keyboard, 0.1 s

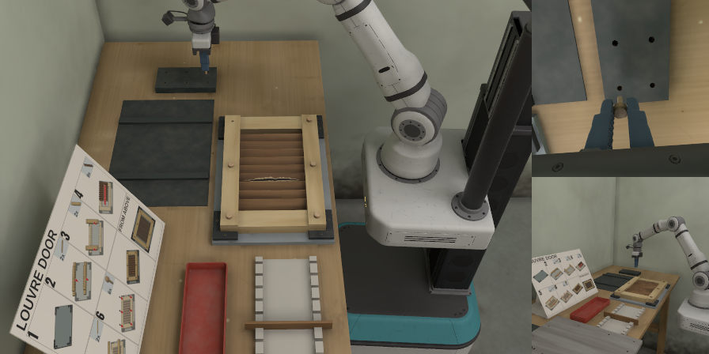R -169 1102 1371, 0 100 0, 0 0 100, 13. Base. Camera 1175, 0 75 66, 100 0 0

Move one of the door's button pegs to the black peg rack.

> f4 x13
